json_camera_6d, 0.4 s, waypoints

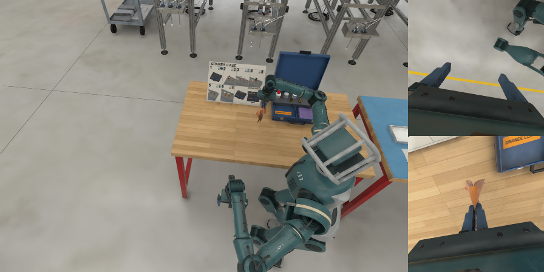R 399 -200 1547, 0 62 79, 99 11 -9, 4. L 134 343 1135, 0 62 78, 98 14 -12, 110. Base. Camera 1272, 0 -62 -79
{"right": {"position": [0.399, -0.200, 1.547], "rotation": [0.141, -0.778, 0.612, 0.990, 0.110, -0.088], "gripper": 0.004}, "left": {"position": [0.134, 0.343, 1.135], "rotation": [0.183, -0.772, 0.609, 0.983, 0.143, -0.115], "gripper": 0.110}, "base": [0.000, 0.000, 0.000]}

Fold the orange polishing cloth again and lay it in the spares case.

{"right": {"position": [0.389, -0.201, 1.547], "rotation": [0.170, -0.774, 0.609, 0.985, 0.133, -0.107], "gripper": 0.004}, "left": {"position": [0.134, 0.344, 1.135], "rotation": [0.183, -0.772, 0.609, 0.983, 0.143, -0.115], "gripper": 0.110}, "base": [-0.021, -0.013, 0.025]}
